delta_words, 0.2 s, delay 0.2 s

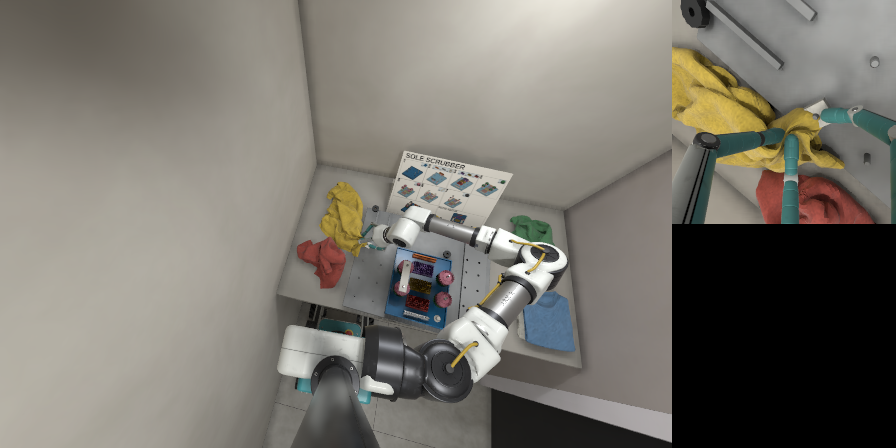R 109 1068 406, -38 88 29, -18 24 -95, 29, tips 0 -5 199, 43 26 199, 4 7 195. Base. Camera 1903, 0 92 40, 100 0 0

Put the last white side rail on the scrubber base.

R right 3 up 4 near 3 tipaway 7 tipleft 9 close 3t500508497i500502504m502490497 B500500500
